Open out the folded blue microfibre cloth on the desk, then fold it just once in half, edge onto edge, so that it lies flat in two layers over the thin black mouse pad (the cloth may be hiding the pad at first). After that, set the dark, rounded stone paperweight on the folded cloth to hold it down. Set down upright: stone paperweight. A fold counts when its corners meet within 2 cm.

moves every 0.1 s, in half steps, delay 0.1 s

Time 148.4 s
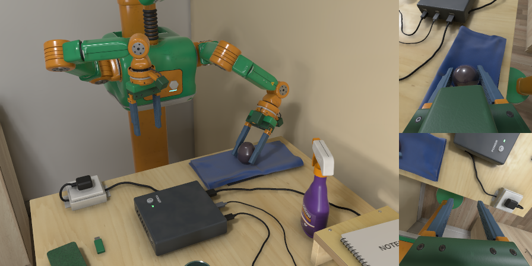C530 R464633489500600500422500437057e412578490 L530664498451572450429500570055e518591522

hold
hold
L499500502500500500525
hold
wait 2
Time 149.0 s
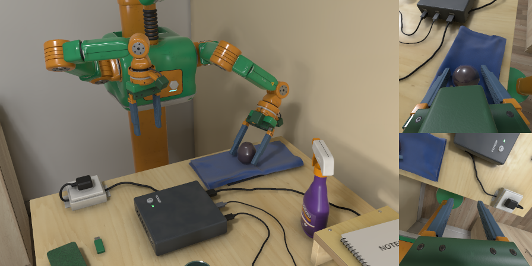C530 R464633489501600500422500437057e412578490 L530664498451572450429500570080e518591522

hold
hold
L501480503
L503456506
L507434508501498498500e491452516
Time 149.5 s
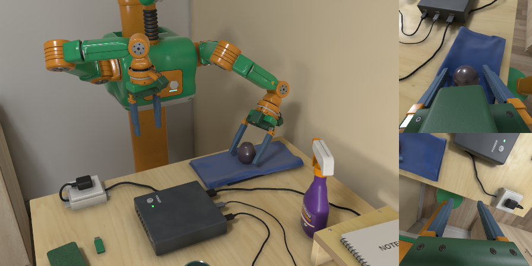C530 R464633489500600500422500437057e412578490 L530663498452572450429500570080e518590522

L513420510505498496500e489438524
L523412513512494491500e480434530
L531412515518492485500e474438534
L535420515519490483500e478446534
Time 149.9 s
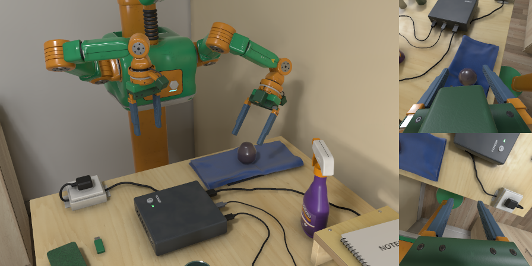C530 R464633489500600500422500437057e412578490 L533646500456577453427500568080e514577527

L533430514518490485500e484462528
L526446510514492487500e490474522
L518464508509496492500e496480519
L509482505505498496500e501488510
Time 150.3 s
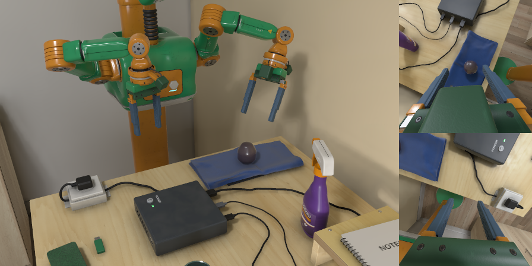C530 R463633489500600500422500437057e412578490 L540630503469587461422500563080e510568533

hold
L499498502
hold
hold
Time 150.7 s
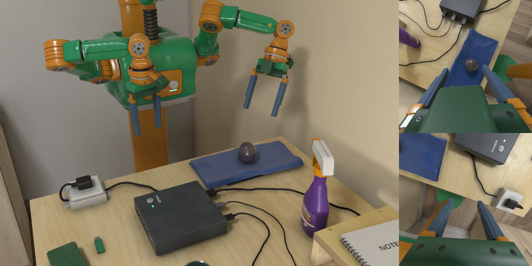C530 R464633489500600500422500437057e412578490 L541628503471588463421500562080e510566534

hold
hold
hold
hold
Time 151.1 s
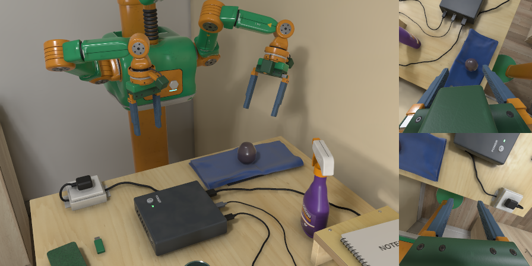C530 R464633489501600500422500437057e412578490 L541628504471588463421500562080e510566535

hold
hold
hold
hold
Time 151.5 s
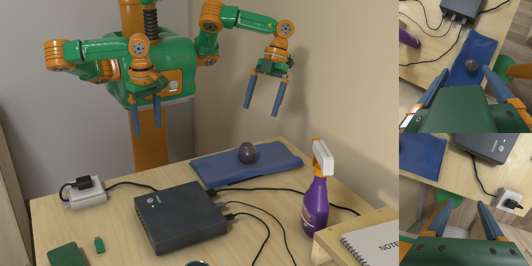C530 R464633489501600500422500437057e412578490 L542628504471588463421500562080e510566535

done
